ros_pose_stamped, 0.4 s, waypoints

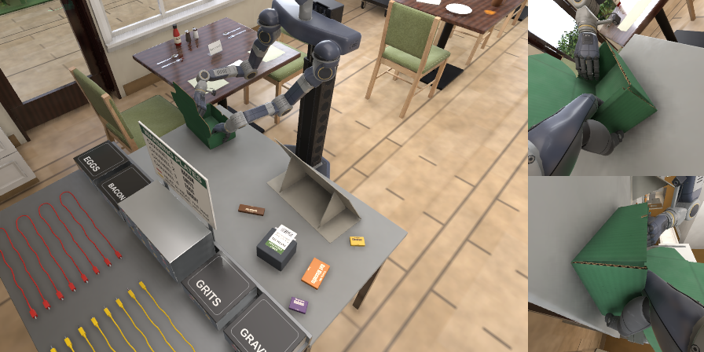R 574 -247 816, 74 1 -67, 5 100 7, 25, tips 15 27 124, 21 67 125, 4 67 125, -13 68 122, -27 70 109. L 536 -6 806, 17 -5 -98, -7 100 -6, 4, tips 15 -40 122, 21 -58 125, 4 -60 125, -12 -61 121, -28 -62 110. Base. Camera 1173 1198 2035, -40 -53 -75, -80 60 0
right_pose: {position: {x: 0.5745, y: -0.2469, z: 0.8155}, orientation: {x: 0.037, y: 0.913, z: 0.021, w: 0.406}}
right_gripper: {position: 0.0246}
right_thumb: {thumb_x: 0.0151, thumb_y: 0.0273, thumb_z: 0.1244}
right_index: {index_x: 0.0209, index_y: 0.0669, index_z: 0.1252}
right_middle: {middle_x: 0.0039, middle_y: 0.0669, middle_z: 0.1249}
right_ring: {ring_x: -0.0127, ring_y: 0.0675, ring_z: 0.1216}
right_little: {little_x: -0.0272, little_y: 0.0697, little_z: 0.1093}
left_pose: {position: {x: 0.5360, y: -0.0064, z: 0.8060}, orientation: {x: -0.037, y: 0.995, z: -0.028, w: 0.086}}
left_gripper: {position: 0.0035}
left_thumb: {thumb_x: 0.0151, thumb_y: -0.0405, thumb_z: 0.1222}
left_index: {index_x: 0.0209, index_y: -0.0581, index_z: 0.1250}
left_middle: {middle_x: 0.0044, middle_y: -0.0598, middle_z: 0.1251}
left_ring: {ring_x: -0.0123, ring_y: -0.0614, ring_z: 0.1214}
left_little: {little_x: -0.0276, little_y: -0.0620, little_z: 0.1097}
base: {forward: 0.0000, left: 0.0000, turn_left: 0.000}

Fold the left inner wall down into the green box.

right_pose: {position: {x: 0.5753, y: -0.2459, z: 0.8059}, orientation: {x: 0.033, y: 0.906, z: 0.022, w: 0.421}}
right_gripper: {position: 0.0244}
right_thumb: {thumb_x: 0.0152, thumb_y: 0.0269, thumb_z: 0.1244}
right_index: {index_x: 0.0209, index_y: 0.0671, index_z: 0.1252}
right_middle: {middle_x: 0.0039, middle_y: 0.0667, middle_z: 0.1251}
right_ring: {ring_x: -0.0127, ring_y: 0.0680, ring_z: 0.1216}
right_little: {little_x: -0.0272, little_y: 0.0702, little_z: 0.1091}
left_pose: {position: {x: 0.5369, y: -0.0084, z: 0.7980}, orientation: {x: -0.046, y: 0.995, z: 0.031, w: 0.085}}
left_gripper: {position: 0.0000}
left_thumb: {thumb_x: 0.0191, thumb_y: -0.0683, thumb_z: 0.1082}
left_index: {index_x: 0.0200, index_y: -0.0420, index_z: 0.1183}
left_middle: {middle_x: 0.0048, middle_y: -0.0515, middle_z: 0.1214}
left_ring: {ring_x: -0.0126, ring_y: -0.0577, ring_z: 0.1198}
left_little: {little_x: -0.0269, little_y: -0.0562, little_z: 0.1082}
base: {forward: 0.0000, left: 0.0001, turn_left: 0.000}
